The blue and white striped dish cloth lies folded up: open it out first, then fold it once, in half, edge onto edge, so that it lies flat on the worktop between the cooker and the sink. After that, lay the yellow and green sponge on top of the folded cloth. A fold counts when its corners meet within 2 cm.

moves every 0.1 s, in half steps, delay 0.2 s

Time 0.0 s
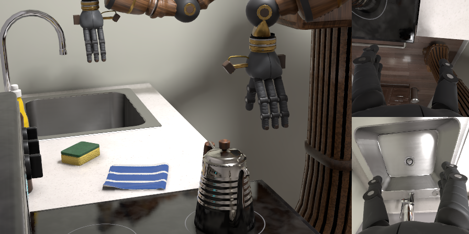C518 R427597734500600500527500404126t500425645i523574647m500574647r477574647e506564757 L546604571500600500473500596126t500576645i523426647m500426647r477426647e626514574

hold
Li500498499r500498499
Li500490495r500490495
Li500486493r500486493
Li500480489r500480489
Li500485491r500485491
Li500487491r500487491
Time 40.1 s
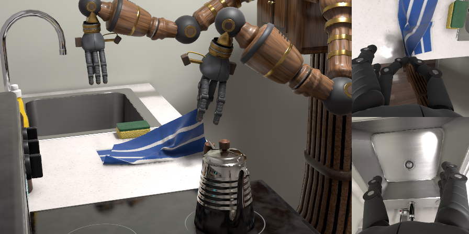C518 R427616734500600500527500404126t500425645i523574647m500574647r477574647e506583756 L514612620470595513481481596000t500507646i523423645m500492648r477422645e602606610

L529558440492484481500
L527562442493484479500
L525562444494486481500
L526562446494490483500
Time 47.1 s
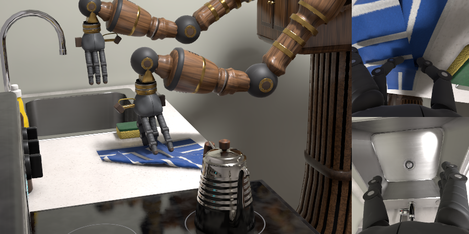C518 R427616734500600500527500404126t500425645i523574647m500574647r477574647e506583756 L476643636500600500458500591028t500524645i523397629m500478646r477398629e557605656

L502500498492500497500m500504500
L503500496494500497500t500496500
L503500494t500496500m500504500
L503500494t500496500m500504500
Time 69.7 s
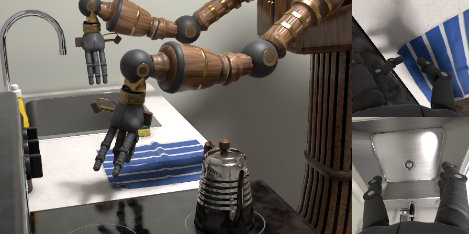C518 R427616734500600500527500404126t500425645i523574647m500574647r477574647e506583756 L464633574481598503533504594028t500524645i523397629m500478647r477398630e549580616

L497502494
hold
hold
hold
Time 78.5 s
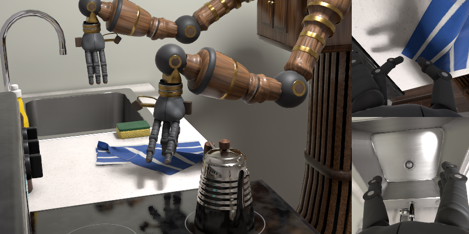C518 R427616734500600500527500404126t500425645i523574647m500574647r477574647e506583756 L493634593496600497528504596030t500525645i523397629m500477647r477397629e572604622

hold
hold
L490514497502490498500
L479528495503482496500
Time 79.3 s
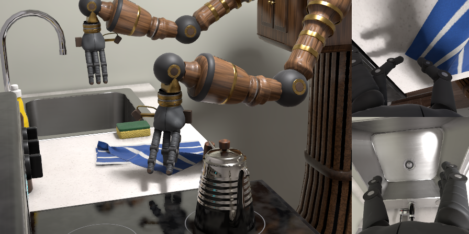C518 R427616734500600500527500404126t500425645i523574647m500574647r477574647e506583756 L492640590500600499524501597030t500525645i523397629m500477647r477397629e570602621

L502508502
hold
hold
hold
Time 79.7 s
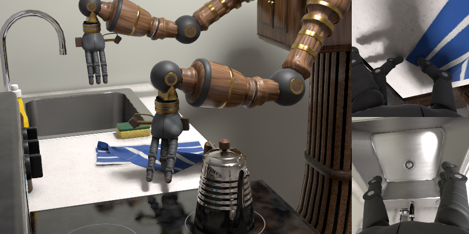C518 R427615734500600500527500404126t500425645i523574647m500574647r477574647e506583756 L491643590500600499522501598030t500524645i523397629m500477647r477397629e569602622

L502504502t500495500m500505500
L503504506
L503504508t500495500m500505500
L503504506t500495500m500505500
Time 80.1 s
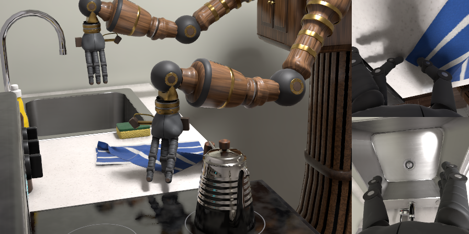C518 R427616734500600500527500404126t500425645i523574647m500574647r477574647e506583756 L491643590500600499522501598028t500524645i523397629m500478647r477397629e569602622

L503504506t500496500m500505500
L503504506t500496500m500505500
L503504506t500496501m500505500
L503504506t500497501m500505500
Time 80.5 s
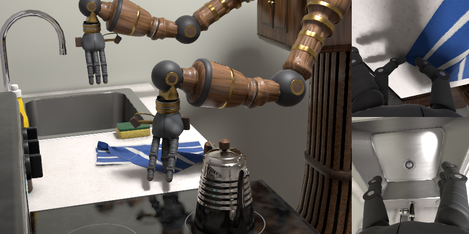C518 R427616735500600500527500404126t500425645i523574647m500574647r477574647e506583756 L491644592500600499522501598016t500518644i523397629m500484647r477397629e570603623

L503504506t500497501m500505500
L503504506t500496501m500505500
Lt500496501m500505500
Lt500496501m500506500
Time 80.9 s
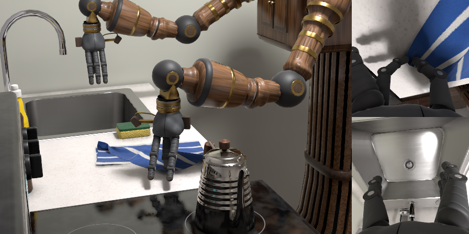C518 R427615735500600500527500404126t500425645i523574647m500574647r477574647e506583756 L492644593499600499522501598006t500513645i523397629m500489647r477397629e570604623

Lt500495500m500506500
Lt500497500m500507499
Lt500496498m500506497
Lt500492497i500504503m500513494r500502502
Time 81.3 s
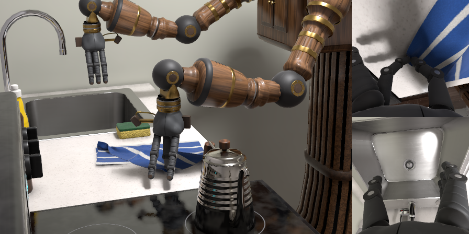C518 R427615735500600500527500404126t500425645i523574647m500574647r477574647e506583756 L492643594499600499522501598000t500509646i523397629m500493648r477397629e570604624

L502504500t500487494i500506505m500519490r500506505
L502492500t500487494i500506505m500520490r500508507
L502480500i500506505r500507506
L500482500i500506505r500506505
L500492500i500507505r500506505
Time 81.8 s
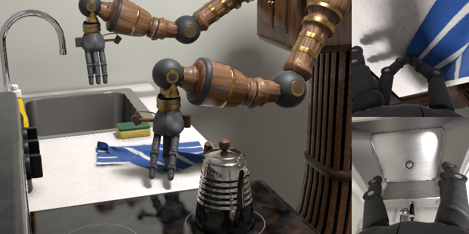C518 R427616734500600500527500404126t500425645i523574647m500574647r477574647e506583756 L492642594500600499522501598000t500509645i523403634m500494648r477403634e570604624

Li500507504
Li500506504r500504503
L502496502498500500500i500507504
L505480509495502505500i500507504
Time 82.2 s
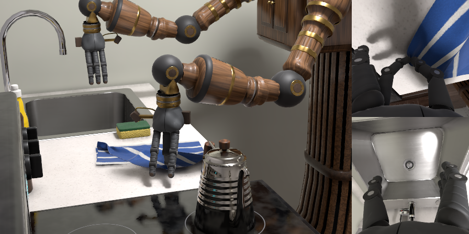C518 R427616734500600500527500404126t500425645i523574647m500574647r477574647e506583756 L492641594500600499522501598000t500509645i523411640m500494648r477411640e570603623

L510460519491504511500i500505503
L514448529492504517500i500504502
L516442534497504521500
L517444540505502522500
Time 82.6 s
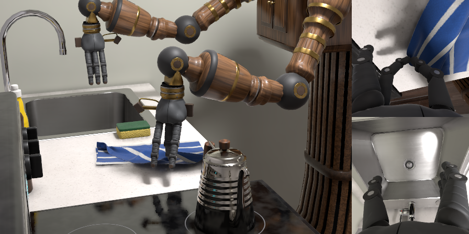C518 R427616734500600500527500404126t500425645i523574647m500574647r477574647e506583756 L493635596494600494523507597000t500509645i523417643m500494648r477411640e573605624

L516450544509502523500i500502500
L516460544508500519500i500502500
L516470544506500513500i500502501
L509484527
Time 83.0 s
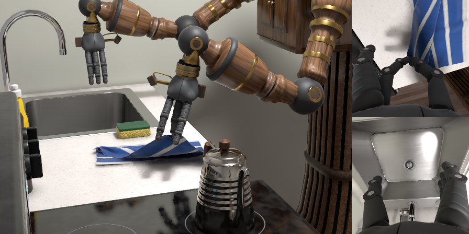C518 R427616734500600500527500404126t500425645i523574647m500574647r477574647e506583756 L496623605477597497524509597000t500509645i523421644m500494648r477411640e582609623

L501494510
hold
hold
hold
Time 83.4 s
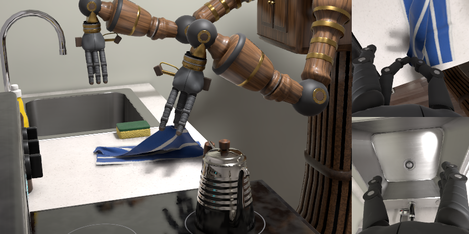C518 R427616735500600500527500404126t500425645i523574647m500574647r477574647e506583756 L497620610473596498523508597000t500509645i523422645m500494648r477411640e585610623

L502500500500500502500
hold
hold
hold
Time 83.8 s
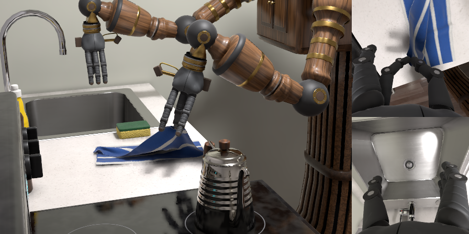C518 R427616734500600500527500404126t500425645i523574647m500574647r477574647e506583756 L497620610472596499523508597000t500509645i523422645m500494648r477411640e585610623

hold
L509496523502500504500
L516492546503502508500
L520494562501502510500
L523500572497500510500
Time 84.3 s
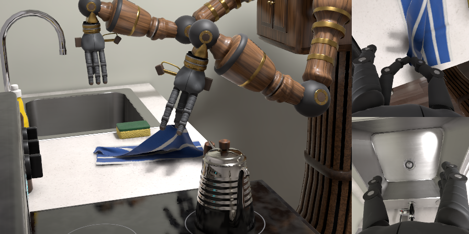C518 R427616734500600500527500404126t500425645i523574647m500574647r477574647e506583756 L498620614470595500523507597000t500509645i523422645m500494648r477411640e586611624

L521510574491498509500
L519520570487498506500
L518532564492498499500
L519542558503500494500
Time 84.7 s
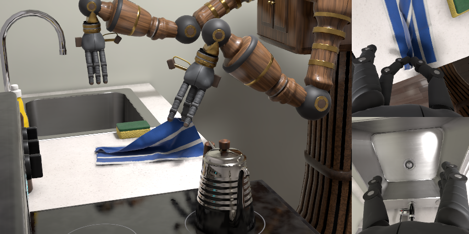C518 R427615734500600500527500404126t500425645i523574647m500574647r477574647e506583756 L503621629463593496522513597000t500509645i523422645m500494648r477411640e591618640

L516550550515504492500
L513554541521504489500
L510554531515504488500
L507548527507506489500
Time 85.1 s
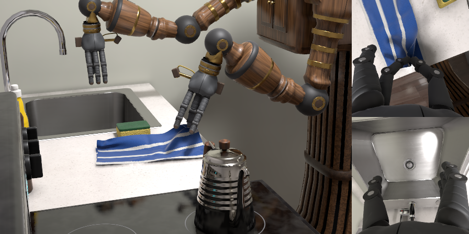C518 R427616735500600500527500404126t500425645i523574647m500574647r477574647e506583756 L507631641467595501524508597000t500509645i523422645m500494648r477411640e595622661

L507540523501506492500
L506528515499504494500
L503514508500502496500
hold
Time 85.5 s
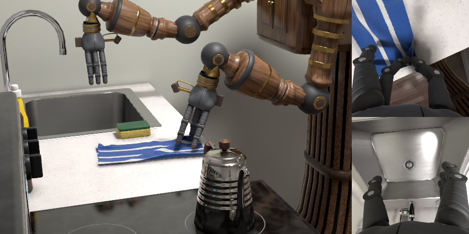C518 R427616735500600500527500404126t500425645i523574647m500574647r477574647e506583756 L508641647475597506528501596000t500509645i523422645m500494648r477411640e597622666

hold
L500500500
Lm500519490
Lt500494496i500494497m500511493r500496497
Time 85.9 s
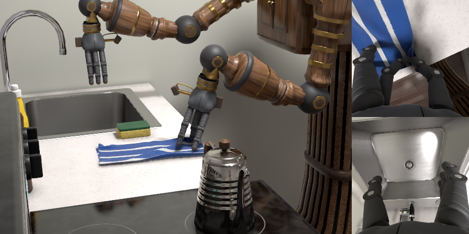C518 R427616734500600500527500404126t500425645i523574647m500574647r477574647e506583756 L509642647476597506528501596000t500509645i523422645m500494648r477411640e597622667

L502498504t500506499i500483490m500496498r500492494
L503498506500500504500t500514500i500483490m500486499
L503498508503500508500t500515500i500487491m500483500r500487489
L505498509503500508500i500488491m500486501
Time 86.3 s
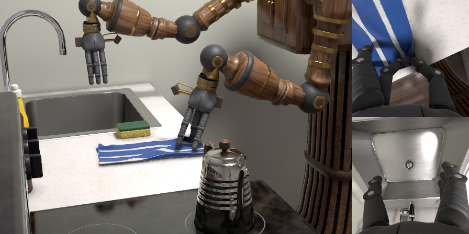C518 R427616734500600500527500404126t500425645i523574647m500574647r477574647e506583756 L509642648476597506528501596000t500511644i523412640m500493646r477409638e597622668

L505498509501500508500t500506500m500494500
L505500509501500508500r500493494
L503500510503500508500r500496496
L503498506r500496496
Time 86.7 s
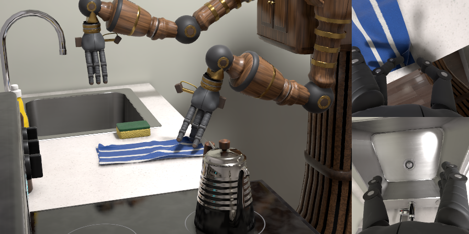C518 R427616734500600500527500404126t500425645i523574647m500574647r477574647e506583756 L509642650470595508528501596028t500523645i523398630m500478647r477402633e600622669

Lr500499498
L500500500r500499499
hold
hold
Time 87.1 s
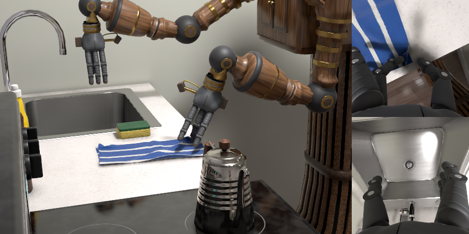C518 R427616734500600500527500404126t500425645i523574647m500574647r477574647e506583756 L510642651467594509528501596028t500524645i523398630m500478646r477398629e603623670

L500492500500500504500
L502486500499500508500
L502480500499500510500
L502476502499500510500
L502476500499500508500
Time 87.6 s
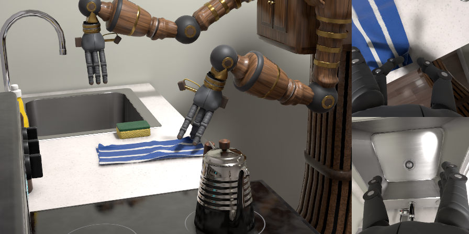C518 R427616734500600500527500404126t500425645i523574647m500574647r477574647e506583756 L510640651464593509528502596028t500524645i523398630m500478646r477397629e604623670

L502478500499500508500
L500486500
hold
hold
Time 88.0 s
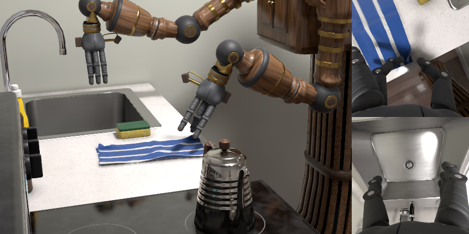C518 R427616734500600500527500404126t500425645i523574647m500574647r477574647e506583756 L510635651458590508528504596028t500524645i523398630m500478646r477398629e606623671

hold
L500500498492522499500t500492500m500508500
L500500496483548496500t500498500m500502500
L499498492479564495500t500495499i500501501m500507498r500503502
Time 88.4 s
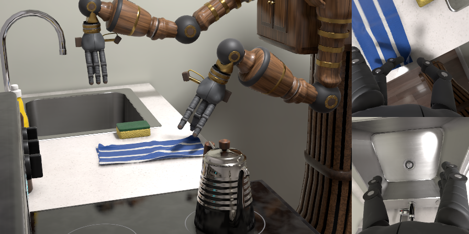C518 R427616734500600500527500404126t500425645i523574647m500574647r477574647e506583756 L510635651458590508530505595028t500524645i523398630m500478646r477398629e606623671

L497498490477574495500t500495500i500499499m500505500r500499500
L497500492473580495500m500504500
L499498492472582499500t500496500i500499499m500503501
L499498494472582503500t500495500m500504500
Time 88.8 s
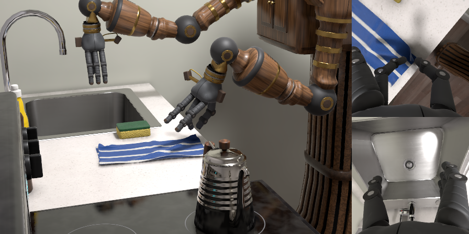C518 R427616734500600500527500404126t500425645i523574647m500574647r477574647e506583756 L509635649466593512573518566015t500518645i523398630m500485646r477398629e601623664

L499498494474582505500t500498499m500503499r500501501
L499498492475582509500t500494498i500501501m500509497r500505504
L499500490475582509500t500499500i500499499m500501500r500501501
L501500492475582509500t500496499i500500499m500506498r500502502
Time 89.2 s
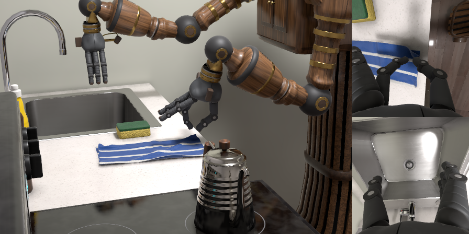C518 R427616735500600500527500404126t500425645i523574647m500574647r477574647e506583756 L509635648471595512596528507008t500514644i523399631m500489646r477397629e597622662

L499500494475582511500t500500501i500498498m500497502r500498498
L499500494475582511500t500499500i500498498m500502500r500500499
L501500492475582511500t500502501m500497502r500499499
L499500490479582511500t500501501i500496496m500498501
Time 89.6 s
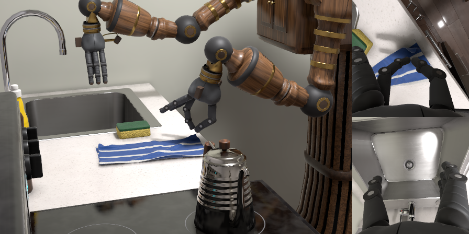C518 R427616734500600500527500404126t500425645i523574647m500574647r477574647e506583756 L509635646471595512577530444002t500511644i523401632m500492645r477399630e597622659

L499502490483582510500
L499502492487578510500i500497497
L499502494491570509500
L499502494493562509500i500498498
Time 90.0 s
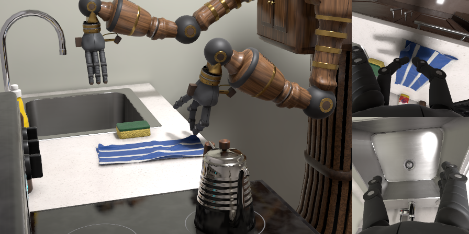C518 R427616734500600500527500404126t500425645i523574647m500574647r477574647e506583756 L509635644472595515527523406005t500513645i523401632m500490646r477398629e598622654

L499502494495554507500
L500502496497544504500
L500504496499536504500i500497498
L500514498500520498500
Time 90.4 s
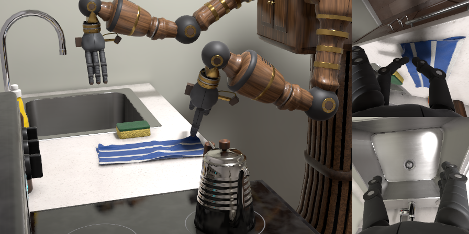C518 R427616734500600500527500404126t500425645i523574647m500574647r477574647e506583756 L508636643475594523482519404005t500513645i523402633m500490646r477398629e598621646

L500522500501506492500i500496496
L498524500501500490500i500497497
L498524500501500490500
L500520500501500492500
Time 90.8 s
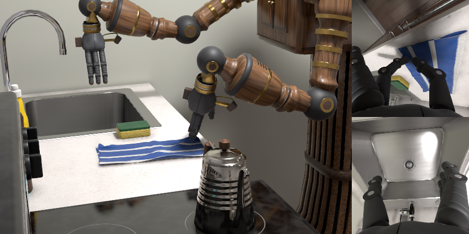C518 R427616734500600500527500404126t500425645i523574647m500574647r477574647e506583756 L508640642481595526470520407005t500513645i523399631m500490646r477398629e596620644

L502514500501500494500
hold
hold
hold
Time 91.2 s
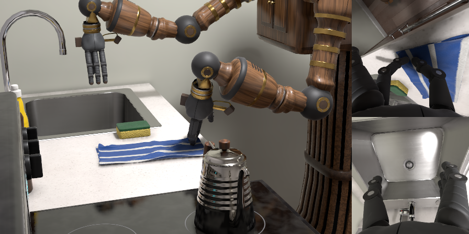C518 R427616734500600500527500404126t500425645i523574647m500574647r477574647e506583756 L508643642486595527471522407004t500511644i523398629m500490646r477398629e594620645

L502504504498498500500t500506501m500495500
L503504508494496501500t500516501m500487500
L503504508492496501500t500523500m500484500
L503504508492498501500t500524500
L503504506494498501500t500522500
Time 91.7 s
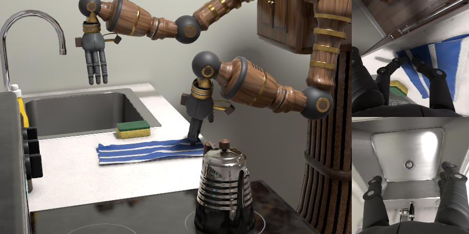C518 R427616734500600500527500404126t500425645i523574647m500574647r477574647e506583756 L508643643485596524472520406010t500513644i523398629m500486646r477398629e594620647

L502506504496498500500t500518501
L502506504496498500500t500514501
L502506504496498500500t500502502m500505499
L502506504t500493500i500505504m500512497r500505504
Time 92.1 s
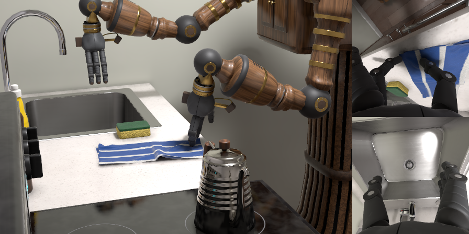C518 R427615735500600500527500404126t500425645i523574647m500574647r477574647e506583756 L509643644484597519473515405040t500531643i523398629m500474647r477398629e594621652

L503506506498500500500t500487499i500506505m500517495r500506505
L503506508498500500500i500506505r500506505
L503504508498498500500t500490499i500506505r500506505
L501502506i500506505m500501501r500506505
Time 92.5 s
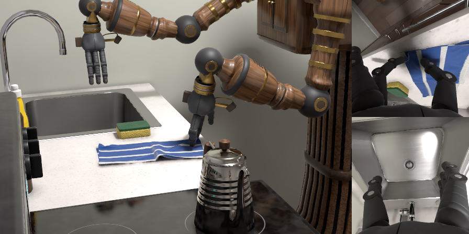C518 R427616734500600500527500404126t500425645i523574647m500574647r477574647e506583756 L509643645483597516473511404029t500529643i523401632m500483644r477401632e595622656

L501502506t500498501i500507505m500498502r500507505
L502500504500500500500i500507504m500496503
L502500502498500500500t500501502i500503502r500501500
L500504502490498503500i500501500m500497502r500499499
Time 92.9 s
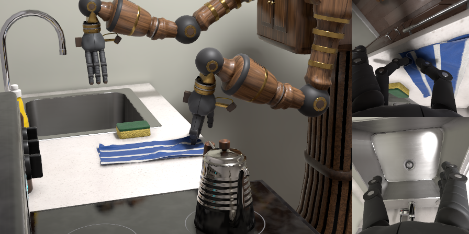C518 R427616734500600500527500404126t500425645i523574647m500574647r477574647e506583756 L509643646483597515474510404014t500520642i523408638m500489643r477408638e595622659

L500506504484496504500i500497498
L500504504488498501500i500496497r500497498
L500504502i500494496r500495497
Li500494496r500495496
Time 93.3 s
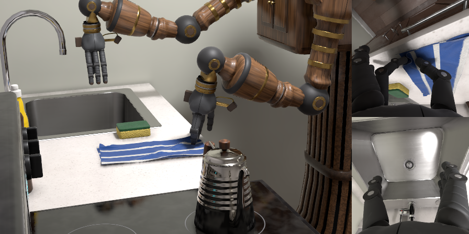C518 R427615734500600500527500404126t500425645i523574647m500574647r477574647e506583756 L509644647480598508475503403017t500520643i523411639m500486645r477410639e595622665

Li500495496r500496496
Li500496497m500499501r500496496
L500498500500500502500t500502501i500497497r500494495
L500474500499500508500i500497498r500493494
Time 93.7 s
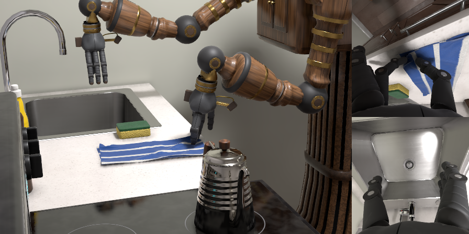C518 R427616734500600500527500404126t500425645i523574647m500574647r477574647e506583756 L509644647480598506475501403017t500520644i523405635m500486646r477406636e595622667

L502452500500498512500
L502462500499500510500t500502501i500495496m500494500r500494495
L502486500t500507501i500497497m500489500r500494495
Lr500493494
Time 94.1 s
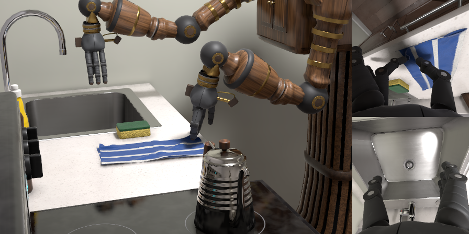C518 R427616734500600500527500404126t500425645i523574647m500574647r477574647e506583756 L509638647475597506475499403019t500521644i523401632m500484647r477404635e596622667

Lt500505500r500497497
hold
L500498498t500499500m500501500
L497496488502500500500t500495499i500501501m500506499r500501501
